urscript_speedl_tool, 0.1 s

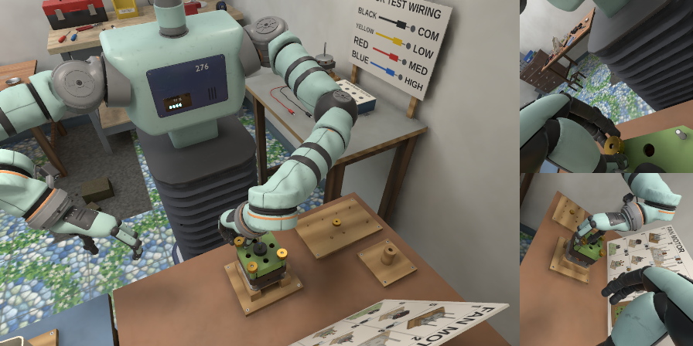R -275 452 324, 0 100 0, 100 0 -8, 65, tips 12 1 104, 20 78 105, 5 79 105. L -70 539 401, 0 100 1, 82 0 -57, 16, tips 13 -24 104, 21 -52 106, 5 -52 106. Base. Camera 664, -3 66 75, 100 5 0

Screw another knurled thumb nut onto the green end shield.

speedl(in_tool([0.000, 0.000, 0.000, 0.00, 0.00, 0.00]), a=5) # right
rq_move(50) # right
set_thumb([0.000, 0.000, 0.000]) # right
set_index([0.000, 0.000, 0.000]) # right
set_middle([0.000, 0.000, 0.000]) # right
speedl(in_tool([-0.006, 0.000, 0.002, 0.01, 0.02, -1.82]), a=5) # left
rq_move(195) # left
set_thumb([0.000, 0.015, 0.001]) # left
set_index([0.003, -0.021, 0.003]) # left
set_middle([0.000, -0.021, 0.004]) # left
set_base([0.000, 0.000, 0.00])
